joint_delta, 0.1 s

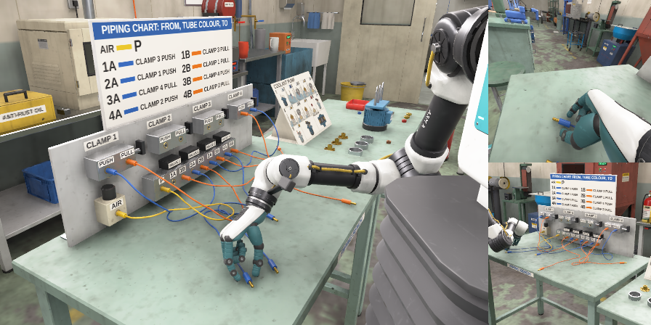R joints -10 27 113 58 -66 -4, 369 -210 15, -15 45 -88, 94 33 1, 13, tips 15 27 124, 15 67 125, 6 43 74, -10 40 66, -21 39 59. Torso joints 389. Base. Camera 394 428 528, -3 -92 -38, -100 3 1

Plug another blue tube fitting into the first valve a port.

R500497495499502495501t500500500i500500499m500500500r500500499l500500500 B500500500
